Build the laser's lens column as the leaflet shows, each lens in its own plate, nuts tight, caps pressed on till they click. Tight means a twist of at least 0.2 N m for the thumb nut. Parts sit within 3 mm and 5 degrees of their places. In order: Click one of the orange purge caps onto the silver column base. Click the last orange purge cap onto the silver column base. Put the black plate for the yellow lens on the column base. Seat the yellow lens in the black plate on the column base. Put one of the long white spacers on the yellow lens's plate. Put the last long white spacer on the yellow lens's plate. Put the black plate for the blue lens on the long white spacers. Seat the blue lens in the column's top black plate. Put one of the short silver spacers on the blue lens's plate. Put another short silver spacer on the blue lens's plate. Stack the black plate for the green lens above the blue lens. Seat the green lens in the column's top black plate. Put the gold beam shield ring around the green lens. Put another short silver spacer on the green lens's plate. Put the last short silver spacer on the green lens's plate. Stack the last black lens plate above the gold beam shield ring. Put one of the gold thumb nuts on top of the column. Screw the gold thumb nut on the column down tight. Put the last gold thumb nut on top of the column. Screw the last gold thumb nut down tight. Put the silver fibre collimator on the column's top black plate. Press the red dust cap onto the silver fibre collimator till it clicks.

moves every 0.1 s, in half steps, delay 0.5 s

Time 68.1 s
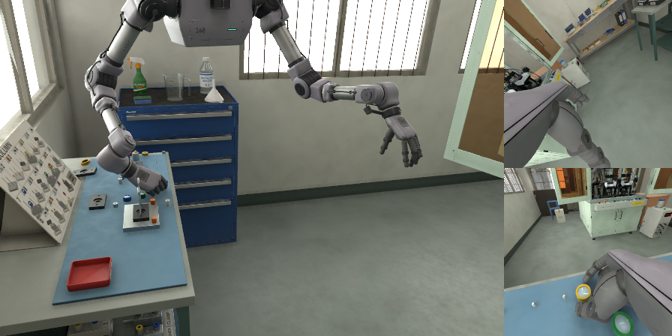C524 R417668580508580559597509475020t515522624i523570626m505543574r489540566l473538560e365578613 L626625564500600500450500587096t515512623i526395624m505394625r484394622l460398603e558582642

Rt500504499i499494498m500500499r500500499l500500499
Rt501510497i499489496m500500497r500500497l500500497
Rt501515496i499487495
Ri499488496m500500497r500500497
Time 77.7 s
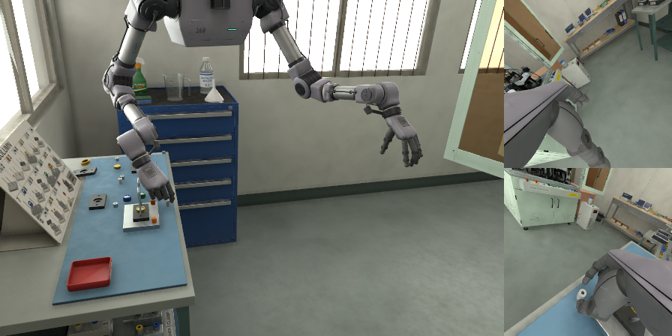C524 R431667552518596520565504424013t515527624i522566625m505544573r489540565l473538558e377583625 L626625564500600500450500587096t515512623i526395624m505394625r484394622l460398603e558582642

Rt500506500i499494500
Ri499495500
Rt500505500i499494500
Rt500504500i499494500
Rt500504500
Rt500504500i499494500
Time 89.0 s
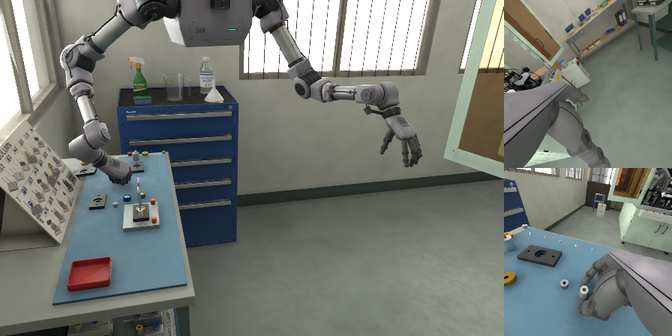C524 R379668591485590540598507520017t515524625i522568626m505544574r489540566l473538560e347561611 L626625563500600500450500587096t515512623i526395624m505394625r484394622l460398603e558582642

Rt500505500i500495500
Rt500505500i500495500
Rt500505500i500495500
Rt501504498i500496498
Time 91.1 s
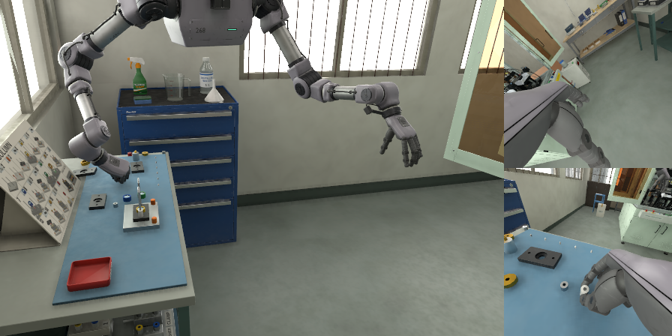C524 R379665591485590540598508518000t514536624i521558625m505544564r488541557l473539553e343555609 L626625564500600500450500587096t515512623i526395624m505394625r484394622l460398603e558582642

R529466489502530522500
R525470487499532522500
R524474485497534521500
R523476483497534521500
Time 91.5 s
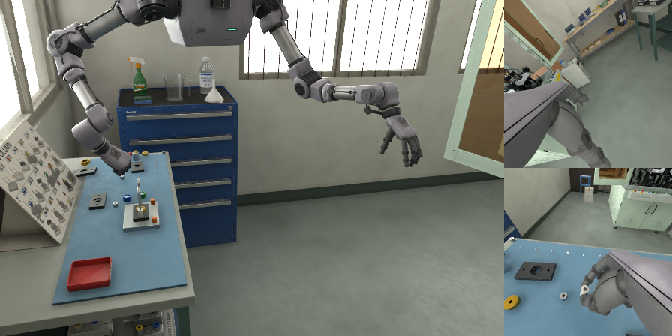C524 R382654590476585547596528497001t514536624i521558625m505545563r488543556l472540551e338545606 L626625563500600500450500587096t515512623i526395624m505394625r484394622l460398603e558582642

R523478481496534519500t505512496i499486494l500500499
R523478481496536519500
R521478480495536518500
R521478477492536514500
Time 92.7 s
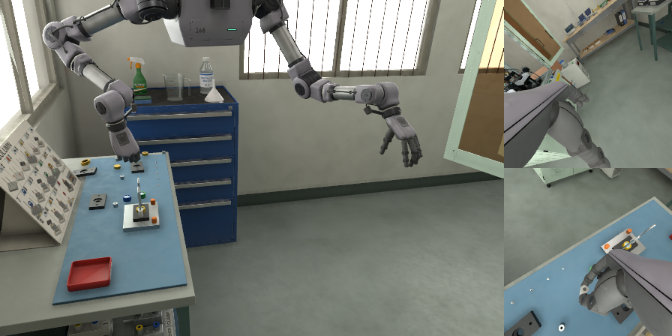C524 R398638578485581556551555434001t515535624i521558625m505545563r488543556l472540550e337543611 L626625564500600500450500587096t515512623i526395624m505394625r484394622l460398603e558582642

R518490472487538506500
R517490471487536506500
R515492472486536504500
R512492471487536501500
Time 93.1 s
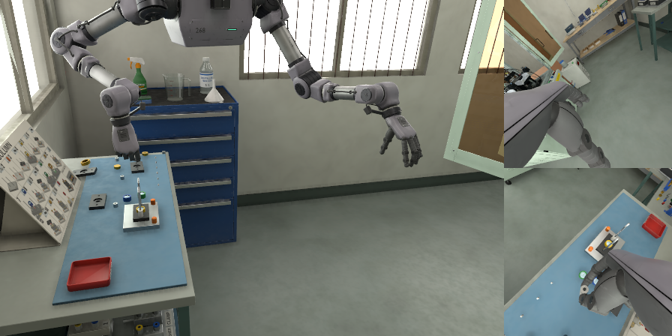C524 R402635572494585553530552420001t515535624i521558625m505545563r488543556l472540550e341549618 L626625564500600500450500587096t515512623i526395624m505394625r484394622l460398603e558582642

R514492473487536501500
R511490472484536501500
R512492474484536501500
R508492471484536501500
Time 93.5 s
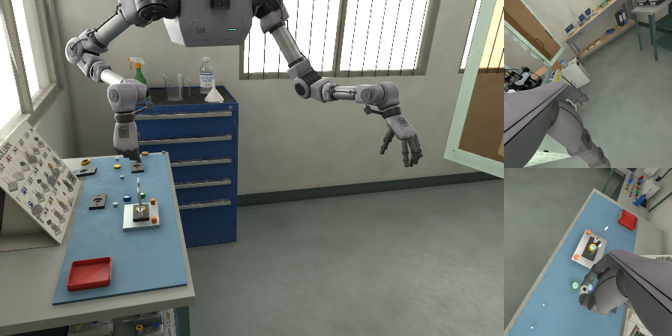C524 R406633566504589545505545411001t515535624i521558625m505545563r488543556l472540550e350559627 L626625564500600500450500587096t515512623i526395624m505394625r484394622l460398603e558582642

R509492469483536499500
R508492471483536499500
R507490470483534496500
R506490468482532495500
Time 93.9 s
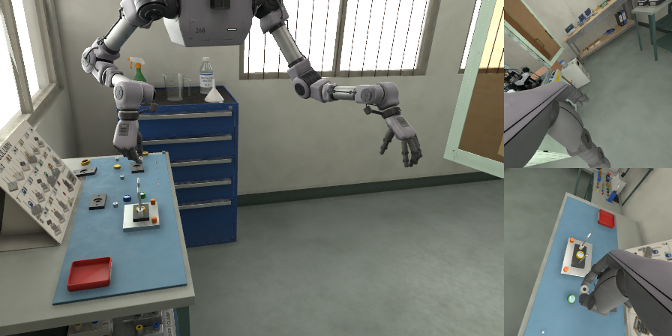C524 R409631559515594531477534409001t515535624i521558625m505545563r488543556l472540550e360567634 L626625564500600500450500587096t515512623i526395624m505394625r484394622l460398603e558582642

R502490466480534494500
R501492468480534494500
R503494470480534494500
R502498473480532494500
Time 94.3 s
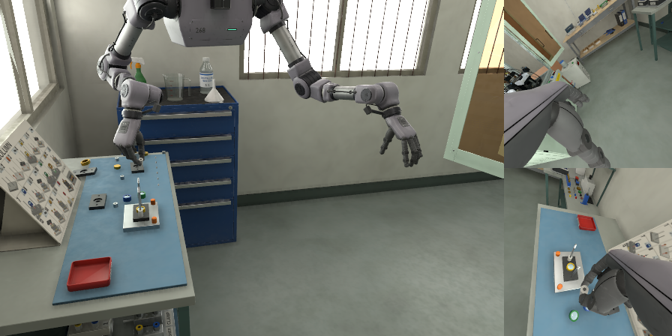C524 R411630552523596514454523414001t515535624i521558625m505545563r488543556l472540550e371574639 L626625564500600500450500587096t515512623i526395624m505394625r484394622l460398603e558582642

R502506480480534494500
R500514486481534496500
R502524492482532495500
R502526496482528495500
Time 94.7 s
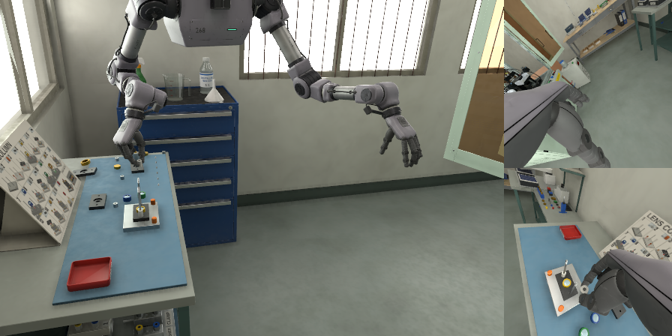C524 R412628544529596494435514426001t515535624i521558625m505545563r488543556l472540550e378578640 L626625563500600500450500587096t515512623i526395624m505394625r484394622l460398603e558582642

R500524500488518496500
R500518500
hold
R500502500
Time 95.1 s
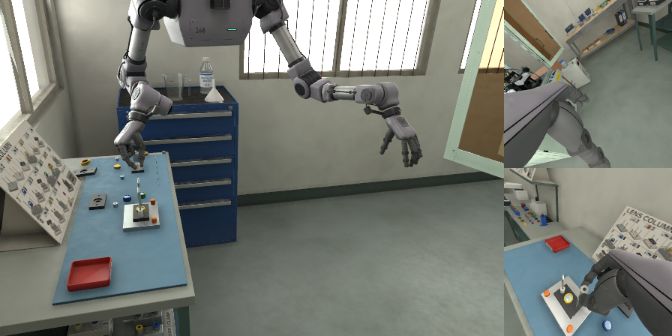C524 R412629540529593476421509440001t515535624i521558625m505545563r488543556l472540550e388580643 L626625564500600500450500587096t515512623i526395624m505394625r484394622l460398603e558582642

hold
hold
hold
R498500501
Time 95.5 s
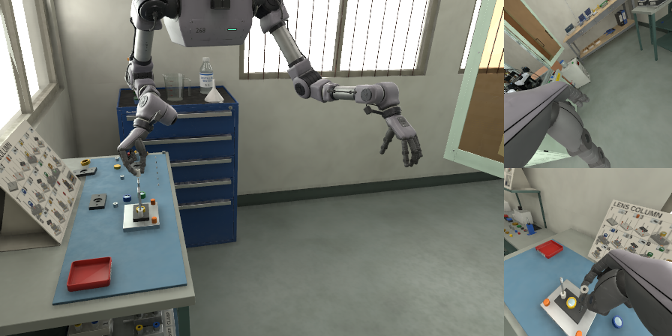C524 R412634539528590467415507448001t515535624i521558625m505545563r488543556l472540550e391581645 L626625563500600500450500587096t515512623i526395624m505394625r484394622l460398603e558582642

R498504504503500501500
R498506504
R500508500
R500510500
R500510500
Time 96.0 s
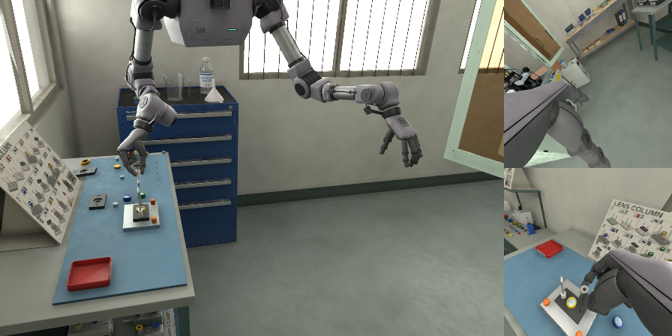C524 R412634540528590467415507448001t515535624i521558625m505545563r488543556l472540550e391581645 L626625563500600500450500587096t515512623i526395624m505394625r484394622l460398603e558582642

R500508500
hold
hold
Rt502514496i499487495
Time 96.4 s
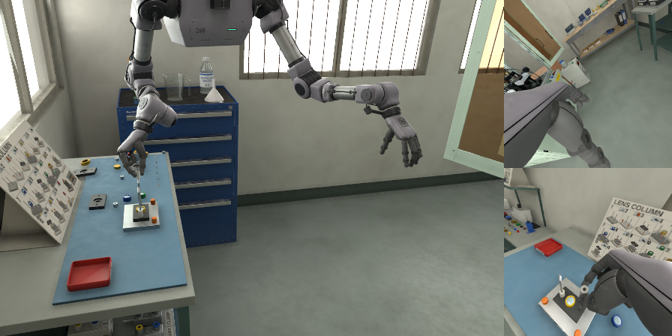C524 R412636540528591468415507448001t515535624i521558625m505545563r488543556l472540550e391581645 L626625563500600500450500587096t515512623i526395624m505394625r484394622l460398603e558582642

hold
R500512500
R500534500
R500552500
R500558500
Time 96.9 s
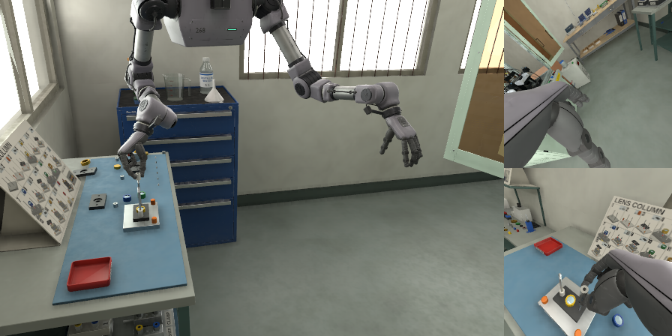C524 R412637540528591468415507448001t515535624i521558625m505545563r488543556l472540550e391581644 L626625564500600500450500587096t515512623i526395624m505394625r484394622l460398603e558582642

R498560501
R498560501
R498558501
R500556500t505513496
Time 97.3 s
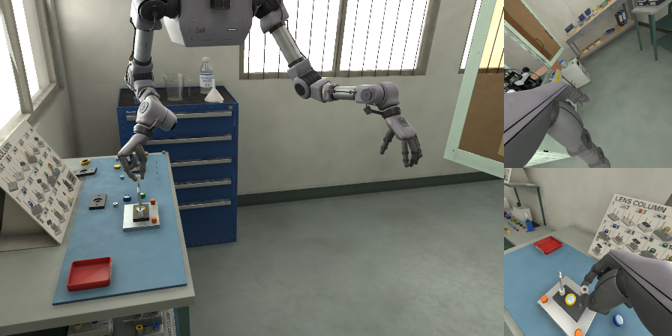C524 R412643540528591468415507448001t514536624i521558625m505545563r488543556l472540550e391582643 L626625564500600500450500587096t515512623i526395624m505394625r484394622l460398603e558582642

R500542500
hold
R500504500
hold
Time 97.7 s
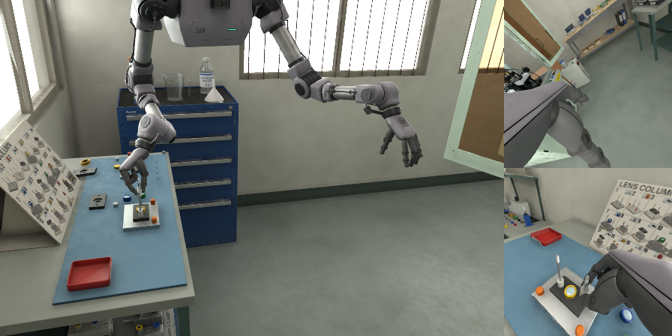C524 R412656540528590468415507448001t514535624i521558625m505545563r488543556l472540550e392584640 L626625564500600500450500587096t515512623i526395624m505394625r484394622l460398603e558582642

hold
Rt501507498i499493498
Rt499500500i500499500
Rt500499500i500501500
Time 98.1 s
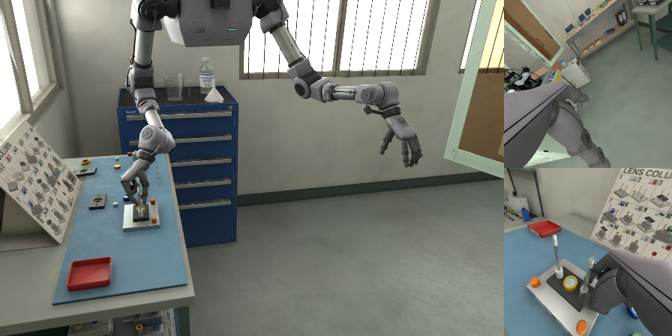C524 R412661540528591468415507448001t515535624i521558625m505545563r488543556l472540550e393585639 L626625563500600500450500587096t515512623i526395624m505394625r484394622l460398603e558582642

hold
Rt501499500i500501500
hold
Rt500495500i500505500m500500501
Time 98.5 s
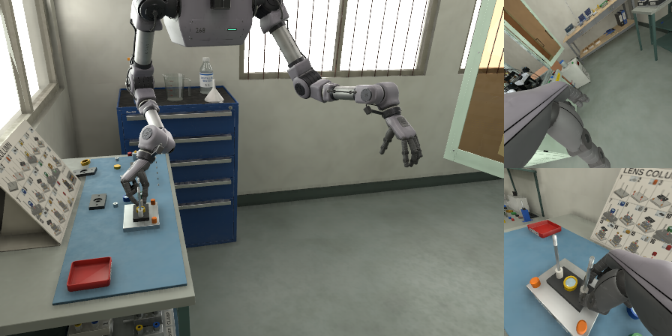C524 R412661540528591468415507448002t515535624i521559625m505545563r488543556l472540550e393585639 L626625563500600500450500587096t515512623i526395624m505394625r484394622l460398603e558582642

Rt500492500i501507500m500499505r500498505l500499504
Rt500493500m500500506r500499505l501498506
Rt500496500m500500506r500499505l501498507
Rm500500506r500499505
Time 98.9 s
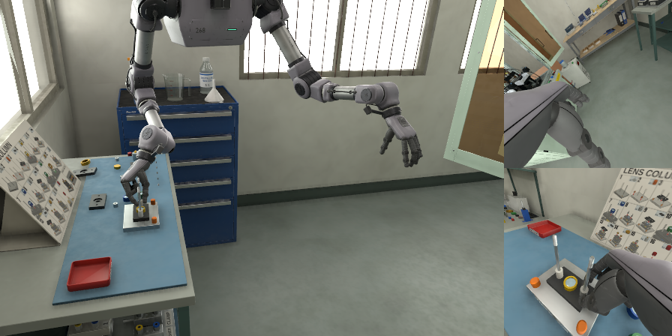C524 R412661540528591468415507448005t515533624i522560626m505545563r488543556l472540550e393585639 L626625564500600500450500587096t515512623i526395624m505394625r484394622l460398603e558582642

Rm500499505r500499505l500500503
R500482500r500499504l500500502
R500454500
R500428500m500500501
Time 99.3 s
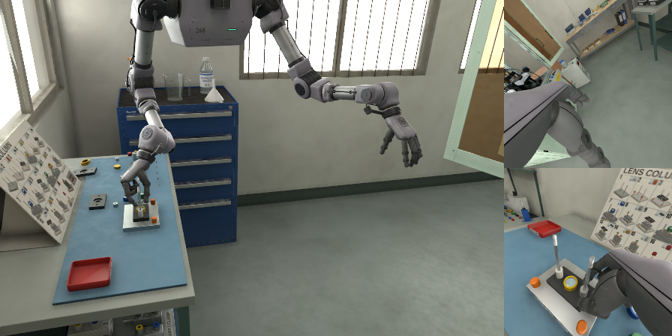C524 R412661540528591468415507448015t515526624i522567626m505544569r488542560l473538556e393585639 L626625564500600500450500587096t515512623i526395624m505394625r484394622l460398603e558582642

R500412500
R500406500
R500408500
R500414500
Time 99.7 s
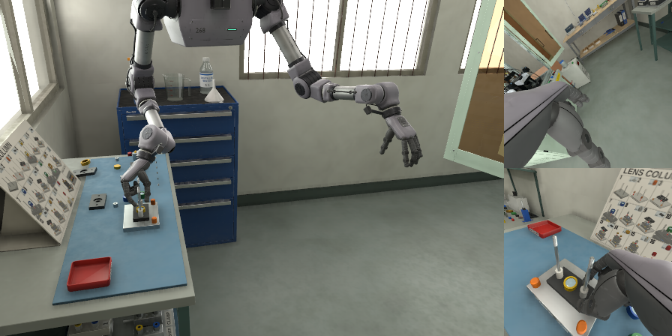C524 R412658540528591468415507448015t515525624i522567626m505543573r489541565l473538559e393584640 L626625564500600500450500587096t515512623i526395624m505394625r484394622l460398603e558582642

R500422500
R500448500
R500476500
hold
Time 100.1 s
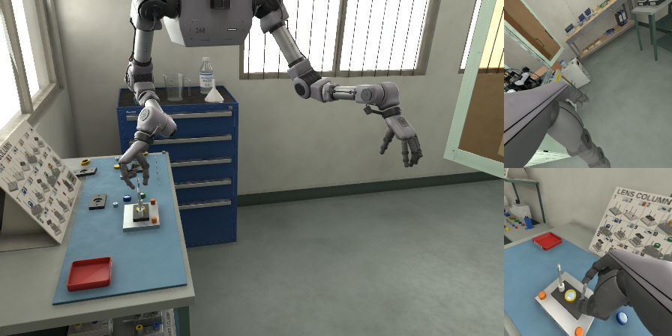C524 R412640540528591468415507448015t515525624i522567626m505543574r489540566l473538559e391581644 L626625564500600500450500587096t515512623i526395624m505394625r484394622l460398603e558582642

hold
hold
R501496497 L500496500
R502482499e502486499 L500484500e500484500
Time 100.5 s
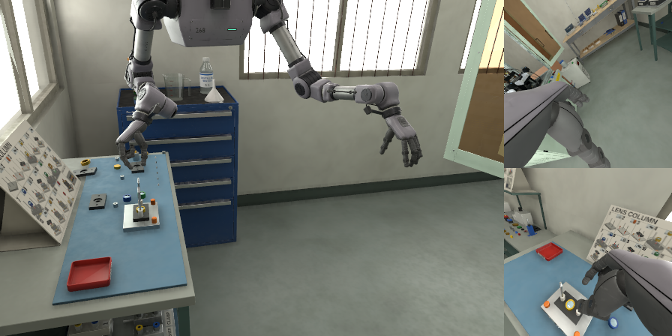C524 R412626540528591468415507448015t515525624i522567626m505543574r489540566l473538559e391580646 L626625563500600500450500587096t515512623i526395624m505394625r484394622l460398603e558582642

R500466500e502468499 L500466500e500466500
R500454500e502456499 L500452500e500456500
R500448500e502458499 L500446500e503456501
R500452500e502460499 L500454500e502458499
R500460500e500460500 L500460500e500458500
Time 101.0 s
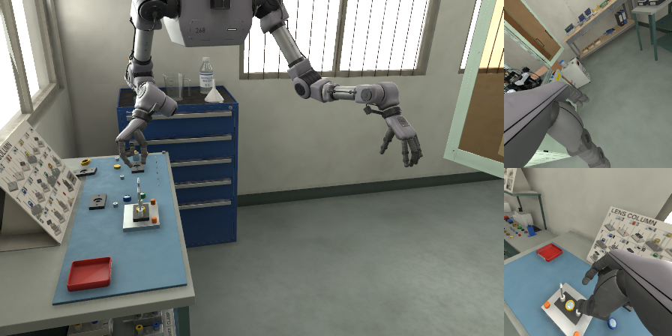C524 R412624540528591468415507448015t515525624i522567626m505543574r489540566l473538559e391579645 L626623564500600500450500587096t515512623i526395624m505394625r484394622l460398603e558581642

R500464500e500458500 L500464500e499458498
R500472500e500458500 L500470500e497460499
R500486500e500474500 Le497476499
hold
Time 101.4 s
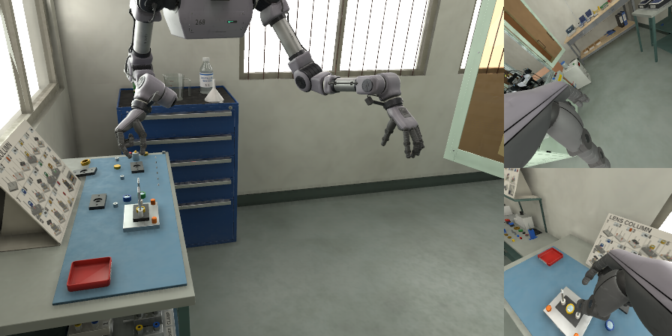C524 R412614540528591468415507448015t515525624i522567626m505543574r489540566l473538559e391570646 L626613563500600500450500587096t515512623i526395624m505394625r484394622l460398603e558572642

hold
hold
R500498500
B501500500
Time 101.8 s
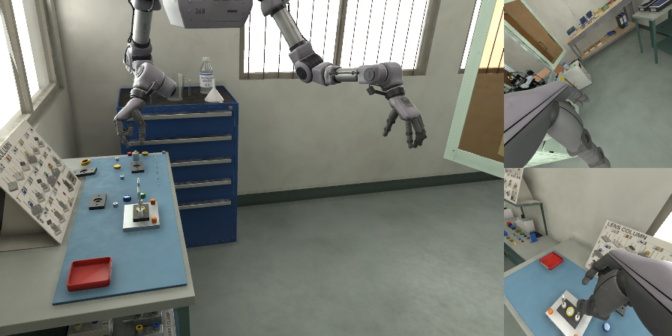C524 R412608540528591468415507448015t515525624i522567626m505543574r489540566l473538559e391562645 L626607563500600500450500587096t515512623i526395624m505394625r484394622l460398603e558564642

B509498500
B523494500
B538490500
B549488500
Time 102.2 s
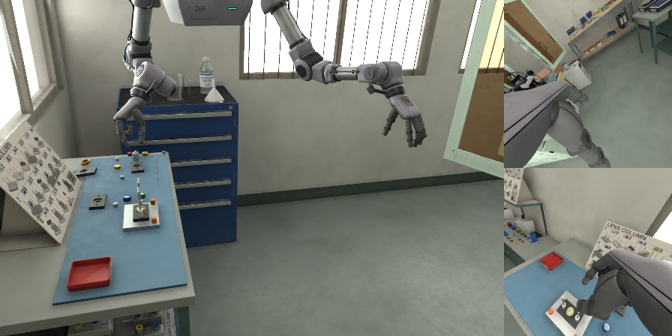C524 R412608540528591468415507448015t515525624i522567626m505543574r489540566l473538559e391563645 L626607563500600500450500587096t515512623i526395624m505394625r484394622l460398603e558564642

B554487500
B552488500
B544489500
B529493500
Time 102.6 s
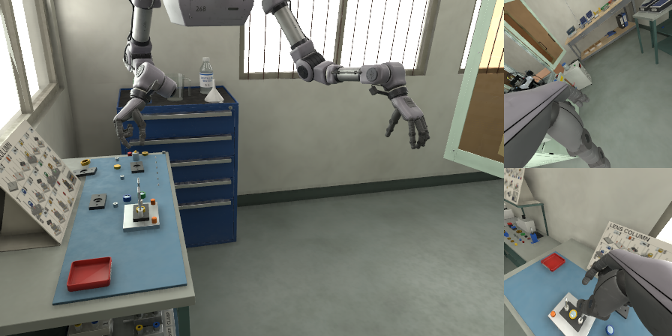C524 R415608529528591468415507448015t515525624i522567626m505543574r489540566l473538559e393563637 L629607553500600500450500587096t515512623i526395624m505394625r484394622l460398603e560564634

B513497500
hold
hold
hold
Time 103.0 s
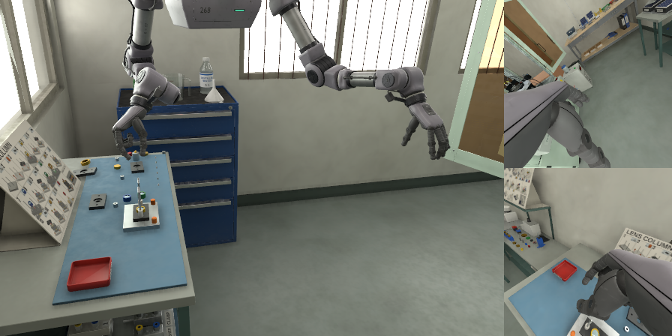C524 R420608510528590468415507448015t515525624i522567626m505543574r489540566l473538559e399563616 L634607533500600500450500587096t515512623i526395624m505394625r484394622l460398603e566564612

hold
hold
R500488500506490506500t500499500i500501500
R498476501514480510500t500495500i500505500
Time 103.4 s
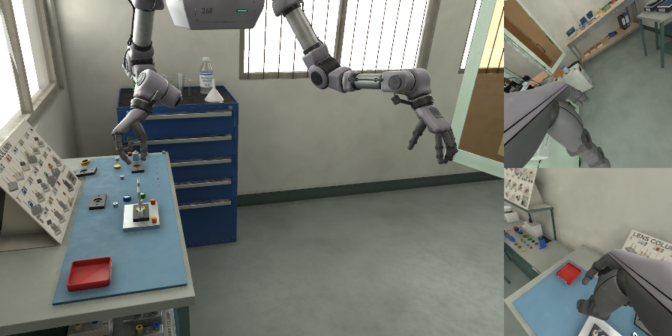C524 R421608507528591468415507448015t515525624i522567626m505543574r489540566l473538559e400563613 L635607531500600500450500587096t515512623i526395624m505394625r484394622l460398603e567564609

R496474505518474514500t500492500i501508500
R496482512520472516500t500490500i501510500
R494492520521470518500t500489500i501511500
R489504528521470518500t500488500i501511500
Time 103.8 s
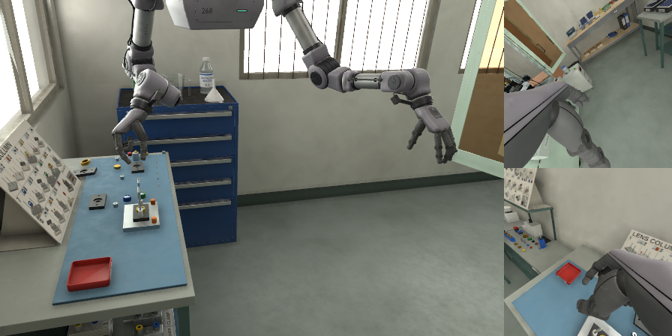C524 R421607508527592472417507444016t515525624i522568626m505543574r489540566l473538559e400563612 L635607531500600500450500587096t515512623i526395624m505394625r484394622l460398603e567564609

R486512530520472516500
R487514532520472516500
R488514534520472516500
R488514534520472516500
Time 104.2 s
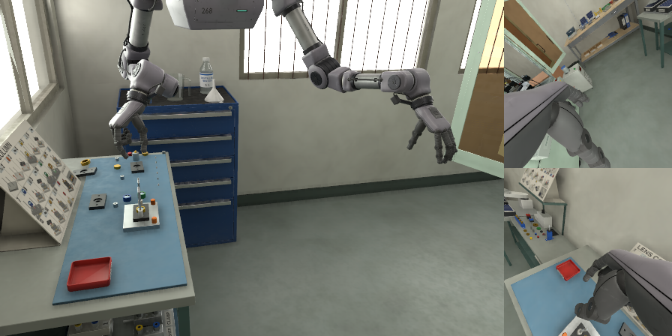C524 R420604510520597488428506431031t515515625i523578626m505543574r489540566l473538559e396563609 L635607531500600500450500587096t515512623i526395624m505394625r484394622l460398603e567564609

R486516535521470518500
R485516533520470516500
R485516533520472516500
R483514534520472516500
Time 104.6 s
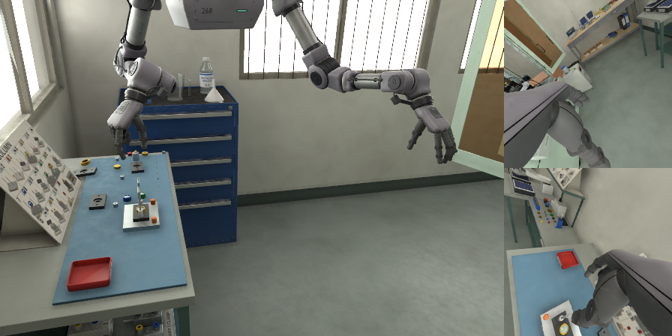C524 R417606518509599505443509418043t515507625i524585626m505543574r489540566l473538559e393561611 L635607531500600500450500587096t515512623i526395624m505394625r484394622l460398603e567564609

R483514534520470513500
R482514532521470511500
R481514531521470511500
R483516529521470511500
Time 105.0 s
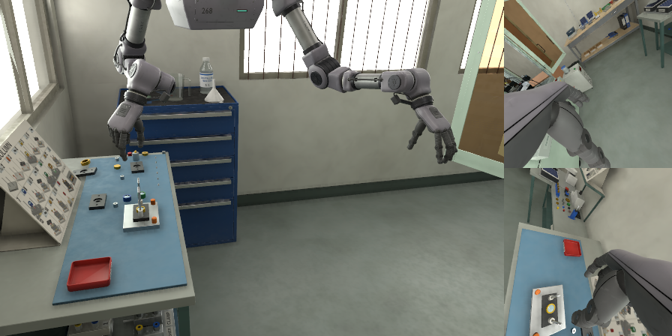C524 R413610526494598520460516410043t515507625i524585626m505543574r489540566l473538559e392559613 L635607531500600500450500587096t515512623i526395624m505394625r484394622l460398603e567564609

R481514531521470511500
R480514532521468511500
R479514530521470511500
R479516530521470511500
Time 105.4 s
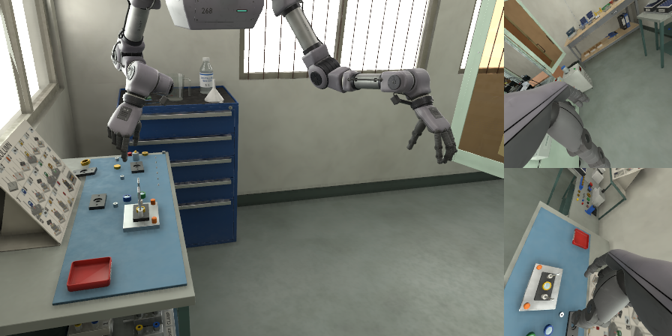C524 R409613533479593531479527406043t515507625i524585626m505543574r489540566l473538559e389556615 L635607531500600500450500587096t515512623i526395624m505394625r484394622l460398603e567564609

R479514530521470511500
R480514532522468510500
R477514531521470508500
R475516532522470505500
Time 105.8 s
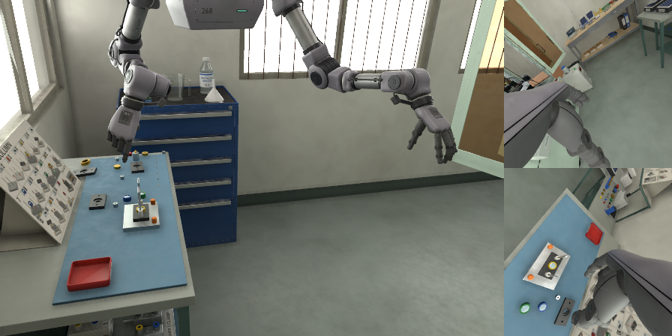C524 R403616541462584539500542409043t515507625i524585626m505543574r489540566l473538559e387554616 L635607531500600500450500587096t515512623i526395624m505394625r484394622l460398603e567564609

R474516530522468505500
R476514529522468505500
R477514531522468505500
R474514530521470503500
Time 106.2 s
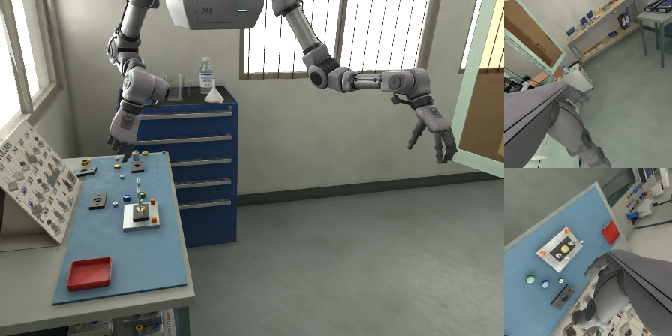C524 R398619547448575541516556419043t515507625i524585626m505543574r489540566l473538559e385552618 L635607531500600500450500587096t515512623i526395624m505394625r484394622l460398603e567564609

R474516530523468502500
R474516530522468505500
R474518530522470505500
R474518530523470502500
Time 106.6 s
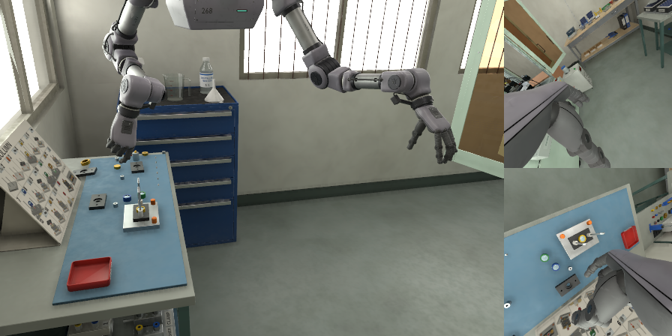C524 R393621553437567539530568433043t515507625i524585626m505543574r489540566l473538559e382549618 L635607531500600500450500587096t515512623i526395624m505394625r484394622l460398603e567564609

R473518529523468500500
R472520531523468500500
R472520531523470500500
R473520529522470498500
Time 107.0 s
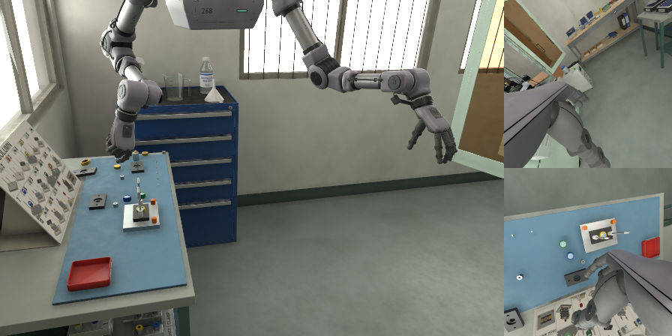C524 R387624559427559534541578453043t515507625i524585626m505543574r489540566l473538559e380546620 L635607531500600500450500587096t515512623i526395624m505394625r484394622l460398603e567564609

R473520529522470498500
R471522530523470500500
R473522529523470500500
R474522530524470497500
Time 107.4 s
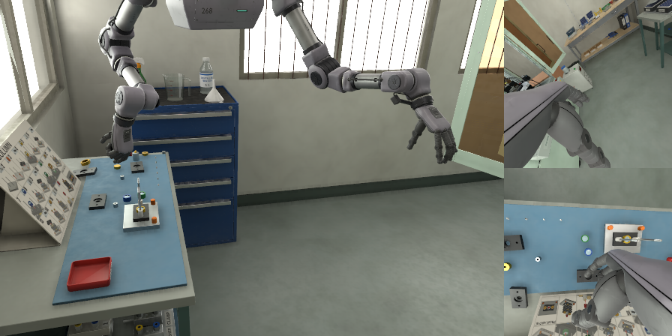C524 R380629566419553525550585480043t515507625i524585626m505543574r489540566l473538559e378544620 L635607531500600500450500587096t515512623i526395624m505394625r484394622l460398603e567564609

R472520531524470497500
R471520530523470495500
R471520530525470494500
R473520529524472492500
